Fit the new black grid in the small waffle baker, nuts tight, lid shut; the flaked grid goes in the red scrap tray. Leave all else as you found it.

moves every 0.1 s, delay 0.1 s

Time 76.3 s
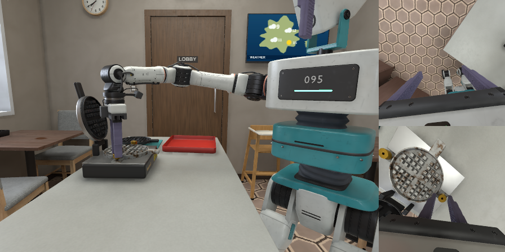C509 R438554423500600500530500405038e491482476 L554481320500600500434500575128e620447319

R500501500500552500500
R500501500500551500500
R500500499500551500500
R500500499500552500500e501494498
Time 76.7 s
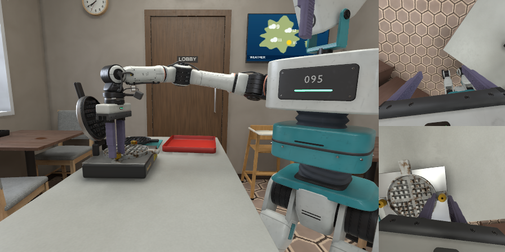C509 R438555423500600500454500411038e491482476 L554481320500600500434500575128e620447319

R500500500500552500500
R500499501500552500500
R500500501500552500500
R500500500500551500500
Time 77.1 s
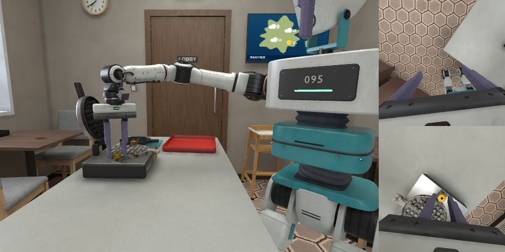C509 R438555423500600500404500470038e491480476 L554481320500600500434500575128e620447319

R500500500500548499500
R500500500500530499500
R500500500500510500500
hold
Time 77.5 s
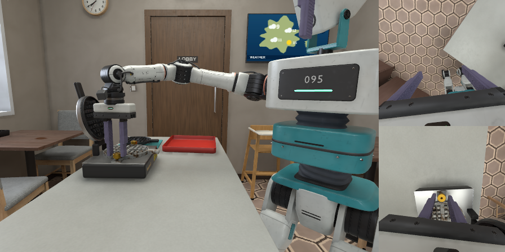C509 R438555423501600500403501526038e491480476 L554481320500600500434500575128e620447319

R500500500500500500500
R500500500500500500462
hold
hold
hold
